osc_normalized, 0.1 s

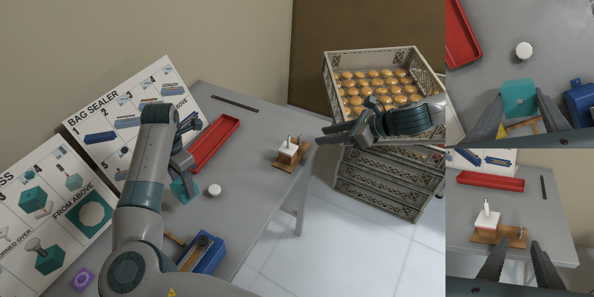R 641 -129 87, 73 32 -60, 41 -91 0, 43. L 712 331 99, 0 0 -100, -98 -21 0, 56. Camera 180 427 782, 63 -28 -72, -51 -85 -11

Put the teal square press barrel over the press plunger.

[0.000, 0.000, 0.000, 0.000, 0.000, 0.000, 0.33, -0.012, -0.090, 0.026, -0.006, 0.000, 0.013, 0.21]
